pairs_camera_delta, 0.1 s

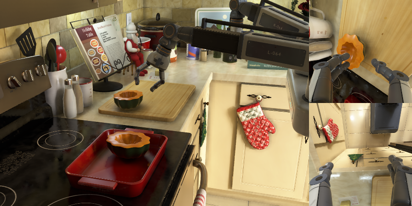R 398 -240 1834, 0 94 34, -27 32 -91, 126, tips 0 -75 146, 12 74 147, -12 74 147. L -37 -77 1531, -46 83 30, 89 44 14, 50, tips 0 34 145, 12 -33 147, -12 -33 147. Camera 1477, 0 -94 -34

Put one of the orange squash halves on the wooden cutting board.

L: position x=-8 y=+14 z=+5 rotation rx=-0.1 ry=+0.0 rz=+0.0 grip=-1 thumb thumb_x=+0 thumb_y=+0 thumb_z=+0 index index_x=+0 index_y=+0 index_z=+0 middle middle_x=+0 middle_y=+0 middle_z=+0
